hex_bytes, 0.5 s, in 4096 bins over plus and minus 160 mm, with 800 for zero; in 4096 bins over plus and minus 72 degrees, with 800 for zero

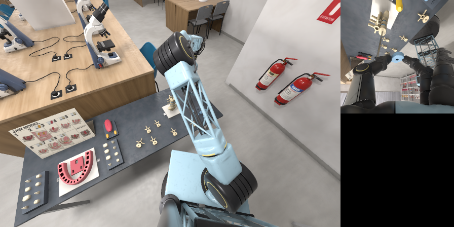R 108 613 677, -26 87 -42, 82 -4 -58, 27, tips 0 -27 175, 30 107 171, 0 23 177, -30 95 177. Camera 997, 0 84 54, 100 0 0

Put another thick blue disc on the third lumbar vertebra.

5B64E27E78007ED802EB7800800800800800800800800800800800800
